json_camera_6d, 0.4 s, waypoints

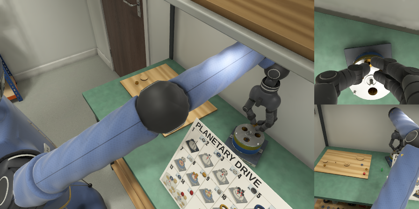R 393 68 944, 2 70 71, 67 52 -53, 2, tips 0 -4 174, 15 16 175, -15 24 178. Base. Camera 844, -2 -71 -71
{"arm": {"position": [0.393, 0.068, 0.944], "rotation": [0.743, -0.487, 0.459, 0.669, 0.517, -0.534], "gripper": 0.002, "thumb": [0.000, -0.004, 0.174], "index": [0.015, 0.016, 0.175], "middle": [-0.015, 0.024, 0.178]}, "base": [0.000, 0.000, 0.000]}

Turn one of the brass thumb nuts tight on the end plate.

{"arm": {"position": [0.395, 0.067, 0.950], "rotation": [0.999, 0.015, -0.045, -0.043, 0.706, -0.707], "gripper": 0.000, "thumb": [0.000, 0.004, 0.171], "index": [0.015, 0.007, 0.171], "middle": [-0.015, 0.025, 0.178]}, "base": [0.000, 0.000, 0.001]}
